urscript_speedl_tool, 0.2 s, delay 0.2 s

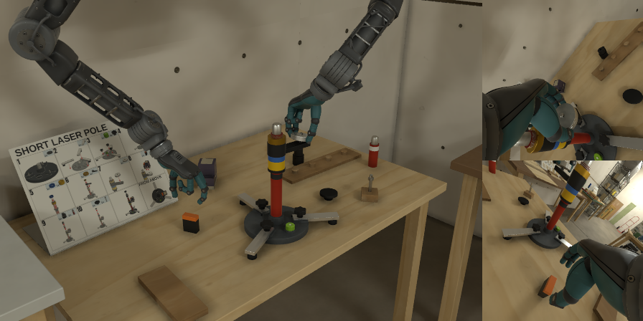R -162 693 1257, 0 100 0, 92 0 -38, 66, tips 15 6 124, 24 88 125, 6 87 125, -10 41 66. L 151 545 1318, -18 97 -18, 57 -5 -82, 47, tips 15 -15 124, 24 -77 125, 6 -77 125, -10 -40 59. Base. Camera 805, -1 42 91, 100 2 0

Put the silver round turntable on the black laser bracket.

speedl(in_tool([0.000, 0.000, 0.000, 0.00, 0.00, 0.00]), a=5) # right
rq_move(78) # right
set_thumb([0.000, 0.000, 0.000]) # right
set_index([0.000, 0.000, 0.000]) # right
set_middle([0.000, 0.000, 0.000]) # right
set_ring([0.000, 0.000, 0.000]) # right
speedl(in_tool([-0.009, 0.004, -0.006, 0.09, 0.36, 0.00]), a=5) # left
rq_move(171) # left
set_thumb([0.000, 0.000, 0.000]) # left
set_index([0.000, 0.000, 0.000]) # left
set_middle([0.000, 0.000, 0.000]) # left
set_ring([0.000, 0.000, 0.000]) # left
set_base([0.000, 0.000, 0.00])
